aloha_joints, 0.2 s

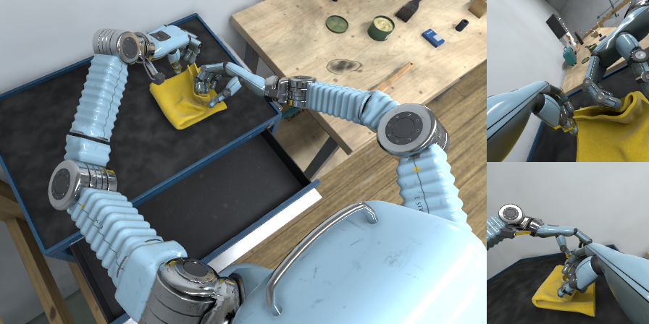R joints 100 14 -122 58 -122 -34 -69, 539 267 1031, -57 59 -57, 68 73 8, 34, tips 16 63 129, 25 113 127, 6 113 128, -11 111 123, -28 115 107. L joints 37 57 -7 77 77 -63 -24, 630 353 1027, 2 -1 -100, -90 44 -3, 32, tips 16 -63 129, 25 -112 127, 7 -111 127, -11 -110 122, -28 -113 106. Torso joints 440. Camera 64 152 1709, 41 -1 -91, 17 -98 9
[0.643, 0.999, -0.115, 1.346, 1.336, -1.107, -0.420, 0.30, 0.016, -0.063, 0.129, 0.025, -0.112, 0.127, 0.007, -0.111, 0.127, -0.011, -0.110, 0.122, -0.028, -0.113, 0.106, 1.737, 0.238, -2.122, 1.006, -2.123, -0.595, -1.199, 0.31, 0.016, 0.063, 0.129, 0.025, 0.113, 0.127, 0.006, 0.113, 0.128, -0.011, 0.111, 0.123, -0.028, 0.115, 0.107, 0.440]

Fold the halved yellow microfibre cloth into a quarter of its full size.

[0.613, 1.027, -0.072, 1.390, 1.384, -1.121, -0.438, 0.48, 0.016, -0.057, 0.128, 0.025, -0.125, 0.127, 0.007, -0.125, 0.127, -0.011, -0.126, 0.122, -0.028, -0.128, 0.106, 1.774, 0.254, -2.189, 0.959, -2.132, -0.663, -1.117, 0.47, 0.017, 0.057, 0.128, 0.025, 0.124, 0.127, 0.006, 0.124, 0.127, -0.011, 0.125, 0.123, -0.027, 0.126, 0.106, 0.441]
